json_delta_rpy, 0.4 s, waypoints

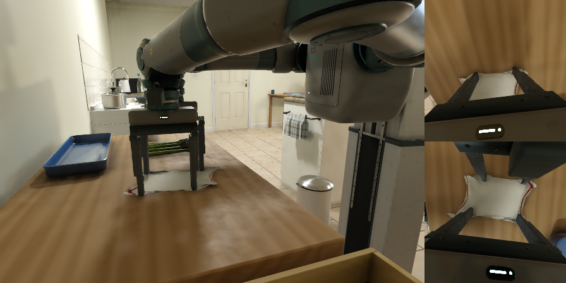R 574 128 15, 0 22 -97, 100 1 0, 127. L 584 235 13, 0 0 -100, 99 10 0, 100. Base. Camera 539 742 235, -10 -96 -24, -99 11 -2

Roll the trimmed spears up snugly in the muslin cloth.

{"right": {"position": {"x": 0.6, "y": -2.0, "z": -5.6}, "rotation": {"roll": -3.6, "pitch": 0.1, "yaw": 0.6}}, "left": {"position": {"x": -4.0, "y": 10.3, "z": -5.1}, "rotation": {"roll": 0.4, "pitch": 0.3, "yaw": -0.1}, "grip": 0.84}}
